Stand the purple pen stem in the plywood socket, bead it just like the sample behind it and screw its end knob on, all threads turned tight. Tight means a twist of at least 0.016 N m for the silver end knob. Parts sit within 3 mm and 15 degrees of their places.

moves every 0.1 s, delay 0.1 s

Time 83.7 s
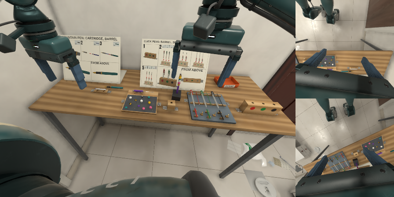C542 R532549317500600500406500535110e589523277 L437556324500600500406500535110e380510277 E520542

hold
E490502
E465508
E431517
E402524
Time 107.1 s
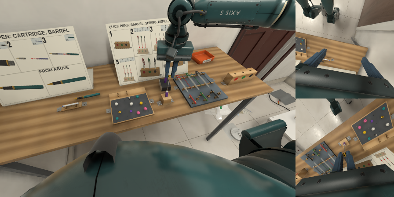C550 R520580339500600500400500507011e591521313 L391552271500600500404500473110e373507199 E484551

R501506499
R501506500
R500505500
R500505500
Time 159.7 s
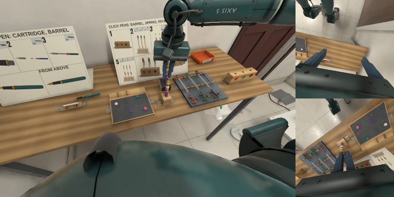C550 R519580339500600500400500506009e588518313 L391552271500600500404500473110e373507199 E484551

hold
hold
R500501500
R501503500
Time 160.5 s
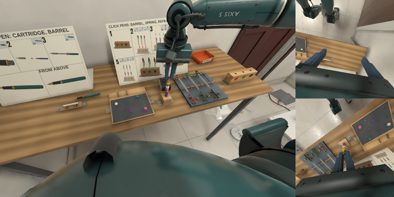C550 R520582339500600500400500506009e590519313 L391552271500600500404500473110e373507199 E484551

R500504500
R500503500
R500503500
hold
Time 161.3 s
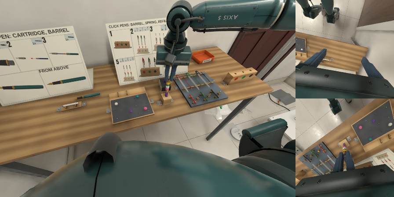C550 R520584339500600500400500507009e590520313 L391552271500600500404500473110e373507199 E484551

hold
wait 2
R501500500500523501500
R501501500500547501500
R501501499500557500500e499495499
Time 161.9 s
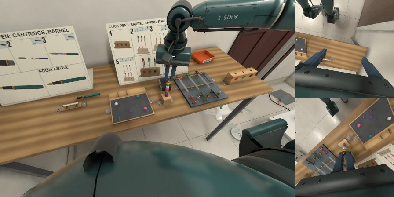C550 R520584339500600500404500528009e590520313 L391552271500600500404500473110e373507199 E484551

R501501499500557500500
R500501500500557500500
R501501500500558500500e499495499
R500501500500558500500
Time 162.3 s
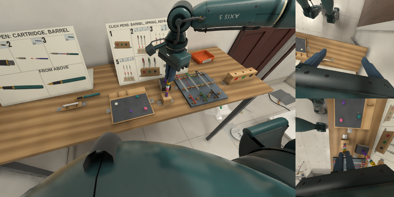C550 R521584339500600500456500590009e590518312 L391552271500600500404500473110e373507199 E484551

R500501500500558500500
R500501500500557501500e497494499
R500501500500558501500
R500501499500558500500
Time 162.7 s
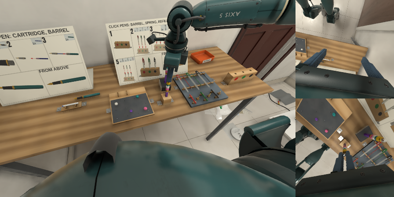C550 R521584339500600500537500593009e590516312 L391552271500600500404500473110e373507199 E484551

R500501500500557500500e497493499
R500501500500557500500
R500501500500558500500
R500501500500558500500
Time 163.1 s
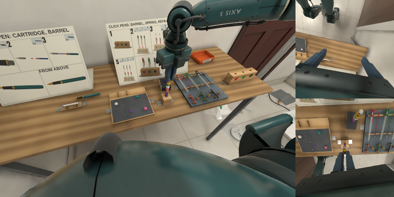C550 R521584339500600500590500544009e589513311 L391552271500600500404500473110e373507199 E484551

R500501500500557500500e497492498
R501501500500558500500
R501501500500558500500
R500501500500558501500
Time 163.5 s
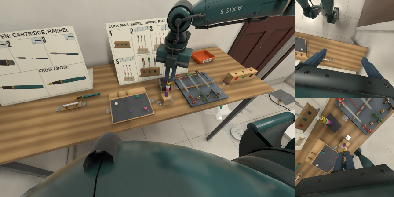C550 R521584339501600500588500453009e588510310 L391552271500600500404500473110e373506199 E484551

R500501500500557501500e500500500
R500501500499558500500
R500501501499555500500
R500501501500534500500
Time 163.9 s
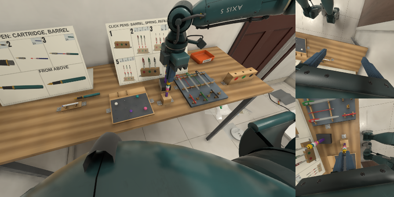C550 R521584339500600500525500403009e588509310 L391552271500600500404500473110e373506199 E484551

R500501500500513500500
hold
hold
R500501500500500500514
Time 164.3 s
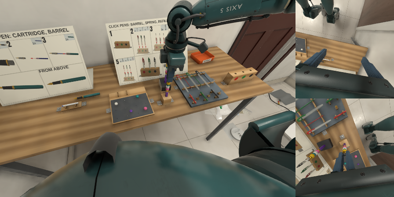C550 R521584339500600500504500400009e587508310 L391552271500600500404500473110e373506199 E484551

R500501500500500500508
hold
hold
R500500500500496500500
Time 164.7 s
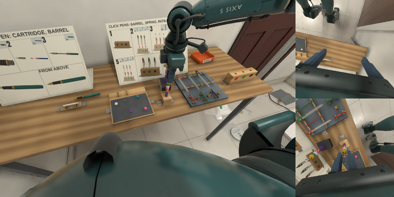C550 R521584339500600500504500400017e587508310 L391552271500600500404500473110e373506199 E484551

R500500500500478500500
R500500500500458500500
R500500500500448500500
R501500500500446500500e502505501
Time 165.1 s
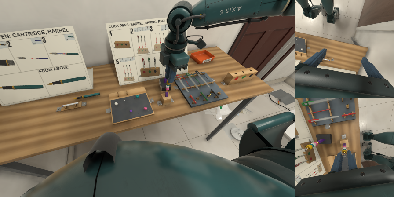C550 R521584339500600500543500410017e588510310 L391552271500600500404500473110e373506199 E484551

R500499500500447500500
R500500500500446500500
R500500500500447500500
R500500500500446500500
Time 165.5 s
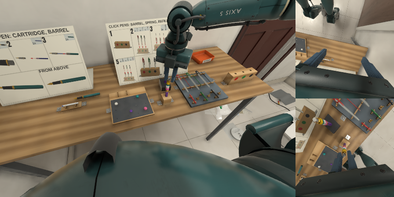C550 R521584338500600500594500466017e589512311 L391552271500600500404500473110e373506199 E484551

R500500500500447500500e501504501
R500500500500446500500
R500500501500446500500
R500500501500446500500
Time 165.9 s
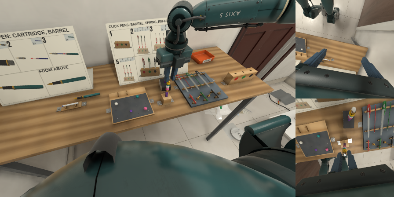C550 R521584338500600500591500541017e589515312 L391552271500600500404500473110e373506199 E484551

R500499500500446500500e502503500
R500500500500446500500
R499500500500446500500
R499501500500446500500
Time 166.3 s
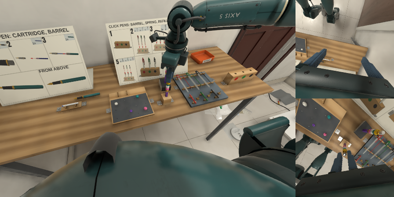C550 R521584339500600500535500594017e590517312 L391552271500600500404500473110e373507199 E484551

R500500500500447500500e502503500
R501500500499447500500
R500500500500447500500
R500501500500446500500e502503500
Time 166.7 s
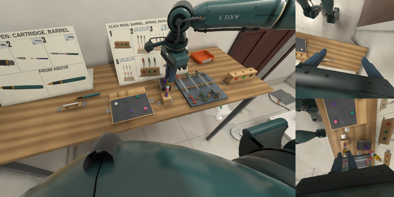C550 R521584339500600500469500595017e590519312 L391552271500600500404500473110e373506199 E484551

R500501499500446500500
R500499500500446500500
R500500500500446500500
R500500500500446500500e499503501
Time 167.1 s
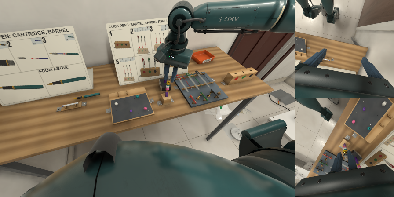C550 R521584339500600500407500537017e591521313 L391552271500600500404500473110e373507199 E484551

R500500500500447500500
R500500500500447500500
R500500500500446499500e500503501
R500500500500449499500
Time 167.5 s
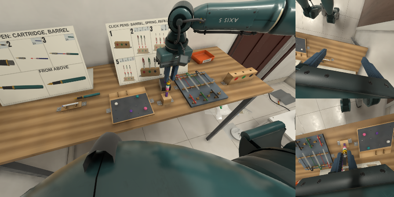C550 R521584339500600500408500461017e591523313 L391552271500600500404500473110e373507199 E484551

R500500500500468500500
R500501500500488500500
hold
hold
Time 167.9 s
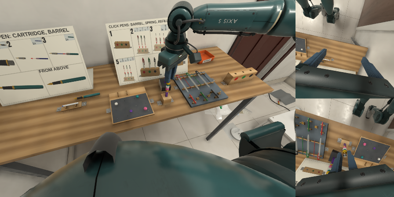C550 R521584339500600500429500429017e591524313 L391552271500600500404500473110e373507199 E484551

R500500500500500500491
hold
hold
hold
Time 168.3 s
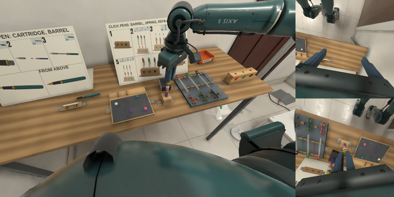C550 R521584339500600500429500429009e591524313 L391552271500600500404500473110e373507199 E484551

R500500500500504500500
R500500500500524500497e500496499
R500500500500545500505
R500500501500555500500
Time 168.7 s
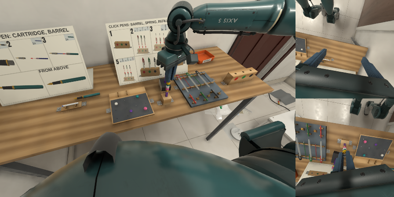C550 R521584339500600500415500447009e591523313 L391552271500600500404500473110e373506199 E484551

R500500500500557500500e500495499
R500500500500558500500
R500500500500558500500
R500500500500557500500
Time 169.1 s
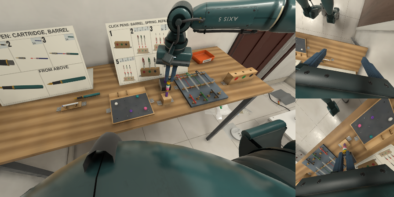C550 R521584339500600500401500517009e591521313 L391552271500600500404500473110e373506199 E484551

R500500500500557500500e500494499
R500500500500557500500
R500500500500558500500
R501500500500558500500e500495498
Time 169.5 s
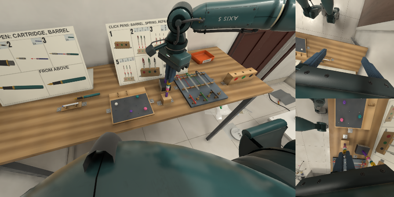C550 R521585339500600500455500589009e590520313 L391552271500600500404500473110e373507199 E484551

R501500500500558500500
R500500500500557500500
R500500500500557500500e498494499
R500500500500557500500
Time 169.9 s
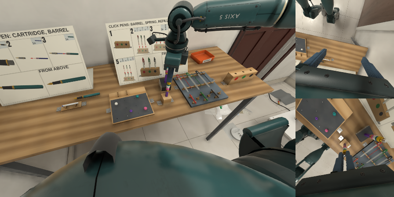C550 R521584339500600500536500593009e590518312 L391552271500600500404500473110e373506199 E484551

R500500499500558500500
R500500499500558499500
R500500500500558499500e498492499
R500500500500558500500
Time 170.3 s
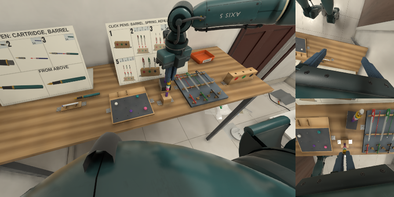C550 R521584338500600500589500546009e590516312 L391552271500600500404500473110e373506199 E484551

R500500500500557500500
R500501500500558500500e497493499
R500500500500557500500
R500500500500558500500
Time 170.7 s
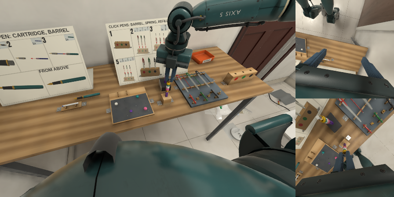C550 R521585339500600500593500464009e589513311 L391552271500600500404500473110e373507199 E484551

R500500500500558500500
R500500500500557500500e495490498
R500500500500554500500
R500500500500534500500
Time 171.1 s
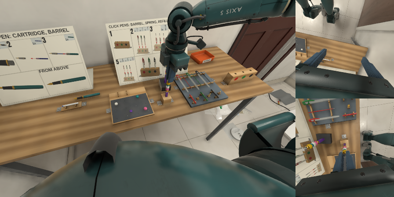C550 R521584339500600500527500404009e588510310 L391552271500600500404500473110e373507199 E484551

R500500500500514500500
hold
hold
R500500500500500500515
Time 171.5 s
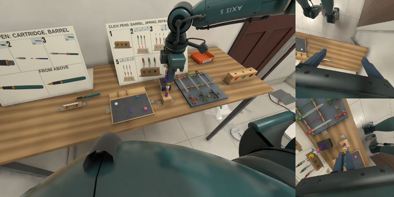C550 R521584339500600500506500400009e587509310 L391552271500600500404500473110e373507199 E484551

R500500500500500500508
hold
hold
R500500500500496500500
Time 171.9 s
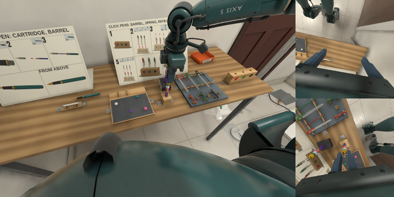C550 R521584339500600500506500400017e587509310 L391552271500600500404500473110e373507199 E484551

R500500500500478500500
R500500500500459500500
R500500500500449500500
R500501500500447499500e501505502
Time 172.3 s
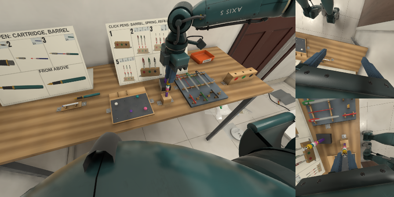C550 R521584339500600500544500410017e588510310 L391552271500600500404500473110e373507199 E484551

R500501500500446499500
R500500500500446500500
R500500500500447500500
R500500500500446500500e501505501
